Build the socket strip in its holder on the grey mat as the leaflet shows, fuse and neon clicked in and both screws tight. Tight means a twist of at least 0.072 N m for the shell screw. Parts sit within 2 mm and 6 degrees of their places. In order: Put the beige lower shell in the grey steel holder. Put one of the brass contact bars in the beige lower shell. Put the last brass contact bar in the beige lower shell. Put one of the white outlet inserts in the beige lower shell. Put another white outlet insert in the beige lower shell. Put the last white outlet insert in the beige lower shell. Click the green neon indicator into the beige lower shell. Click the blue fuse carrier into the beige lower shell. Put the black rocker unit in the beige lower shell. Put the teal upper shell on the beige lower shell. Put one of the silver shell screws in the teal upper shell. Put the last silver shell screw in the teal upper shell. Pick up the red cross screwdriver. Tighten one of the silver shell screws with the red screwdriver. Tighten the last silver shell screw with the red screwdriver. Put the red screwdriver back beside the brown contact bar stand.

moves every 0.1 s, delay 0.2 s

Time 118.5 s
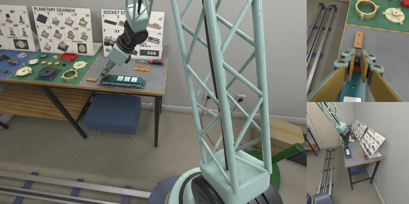C550 R429628417435576509515500599020e508465350

hold
R500500500
R500493500
R500487500
R500488500
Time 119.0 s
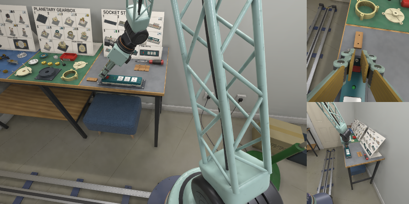C550 R429628417435575510515500599016e508465350

hold
R499500500
hold
R499500499500500500508
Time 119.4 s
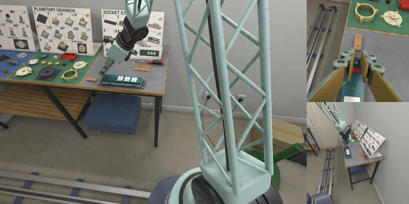C550 R429625417435576510515500599016e509463347

R496498497
R490497494
R483500490
R479505488500500499500
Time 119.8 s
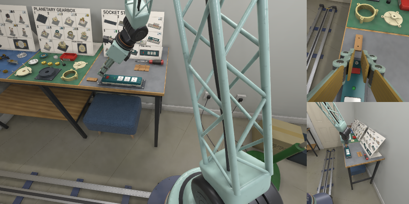C550 R428624416435576509515500599023e509463347

R481510489
R486512492
R493510496
hold
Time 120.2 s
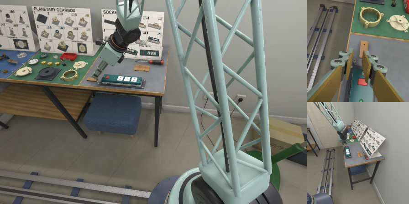C550 R421626412436576509515500599024e504463345

hold
hold
R500505501
R500510501
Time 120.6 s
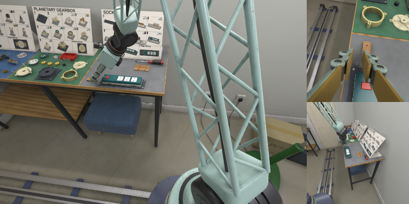C550 R419628411436576510515500599024e501465346

R500513501
R500512500
R500507500
R500503500
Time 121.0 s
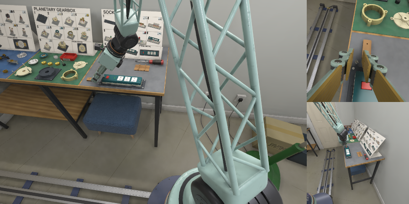C550 R419632411436576509515500599024e501467348

hold
hold
R500500500500500500476
hold
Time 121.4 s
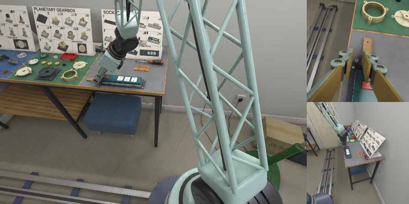C550 R419634411436576509515500599024e500468350

hold
hold
hold
hold
